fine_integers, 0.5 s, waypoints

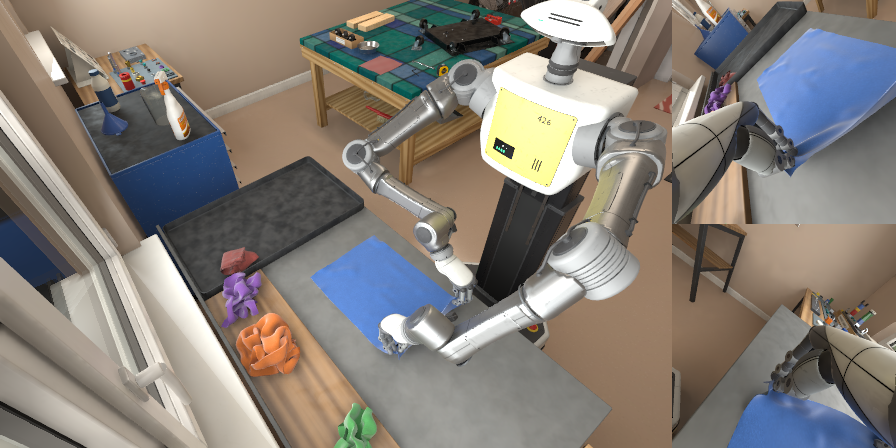R 405 103 67, 0 12 -99, 0 99 12, 0, tips 17 41 135, 27 52 135, 6 55 136, -11 51 132. L 654 105 66, 8 12 -99, -4 99 12, 0, tips 17 -42 135, 28 -52 135, 7 -54 136, -11 -51 131. Base. Camera 1027 448 1061, -37 -59 -72, -81 59 -7
40521,10251,6681,-8,31338,1909,0,1691,4135,13537,2697,5191,13502,590,5462,13565,-1110,5147,13181,65428,10484,6631,-523,30550,1897,0,1700,-4157,13483,2819,-5204,13502,686,-5443,13581,-1137,-5134,13143,0,0,0

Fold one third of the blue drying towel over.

40474,8507,8010,-2,31286,2529,0,1963,6654,12519,2197,4045,13030,563,4722,13168,-1111,5137,13179,65406,8792,7905,-641,30266,2487,0,1935,-6495,12545,2204,-4046,12950,601,-4650,13183,-1138,-5181,13140,-22,2,2
